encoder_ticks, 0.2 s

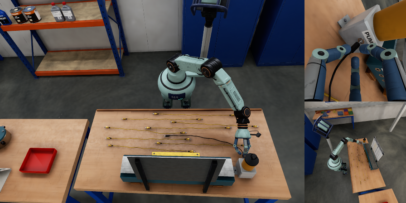R joints -42 51 79 82 -39 3, 634 402 68, 84 -2 -54, 25 -87 42, 20, tips 0 -18 146, 16 9 146, -16 9 146. Torso joints 280. Base. Camera 1204 -18 1310, -62 -11 -78, -6 99 -10
1568,2627,2941,2977,1604,2077,20,0,-18,146,16,9,146,-16,9,146,280,0,0,2048

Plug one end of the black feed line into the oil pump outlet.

1567,2629,2942,2967,1598,2088,21,0,-18,147,16,9,146,-16,9,146,280,0,0,2048
